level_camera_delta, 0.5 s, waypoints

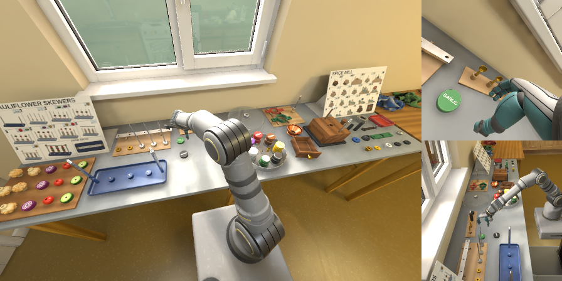R -117 565 545, 1 100 -1, 21 0 98, 55, tips 13 5 105, 18 74 105, 3 73 105. Base. Camera 636, 0 75 66, 100 0 0

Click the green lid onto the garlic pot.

R439524500501502501499t500500500i500500500m500500500 B500500500
